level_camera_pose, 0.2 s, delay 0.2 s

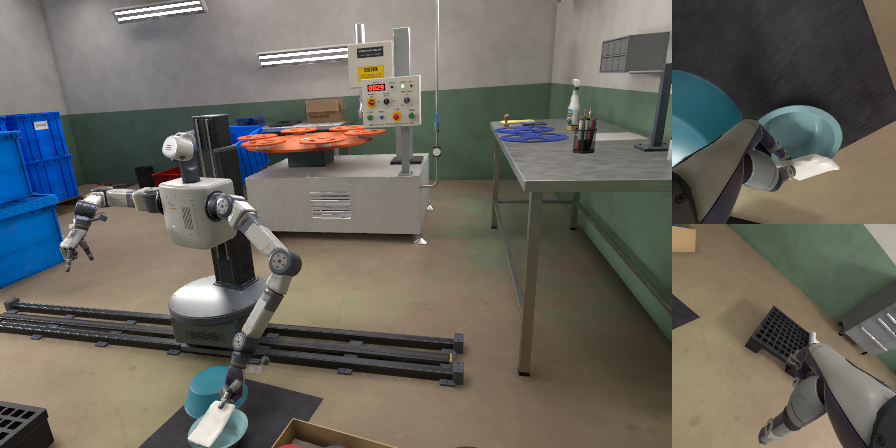R -1076 613 1624, 0 100 0, -31 0 -95, 71, tips 15 -12 123, 15 104 124, 6 44 74, -10 40 67, -21 39 60. L -461 1024 1235, -46 29 -84, -4 -95 -31, 0, tips 16 -36 125, 19 -49 125, 6 -45 63, -10 -43 56, -22 -42 51. Base. Camera 1146, -2 30 95, 100 7 0
R231653656500600500469500405071t500500500i500500500m500500500r500500500l500500500 L385756559454529416496405469000t500500500i500500500m500500500r500500500l500500500 B500500500

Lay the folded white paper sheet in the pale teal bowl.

R231653656500600500470500405071i500502500m500501501r500500499 L385762559453530417497405468000t500485495i501516493m500500501
